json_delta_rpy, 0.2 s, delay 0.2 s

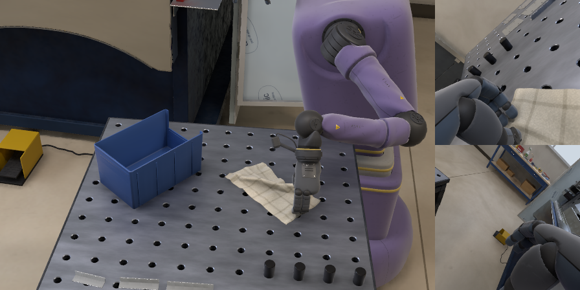R 412 36 1048, 0 0 -100, 100 0 0, 83, tips 17 -11 104, 26 92 107, 7 92 107. L 193 710 815, 1 -1 -100, 17 -98 1, 12, tips 16 -26 106, 26 -54 106, 7 -54 106. Camera 218 1809 1815, 13 -79 -60, -98 -18 2

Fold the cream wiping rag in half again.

{"right": {"position": {"x": 0.3, "y": 0.5, "z": -0.2}}, "left": {"position": {"x": -2.7, "y": 14.0, "z": 0.9}, "rotation": {"roll": 0.1, "pitch": 0.0, "yaw": -2.2}, "grip": 0.17}}
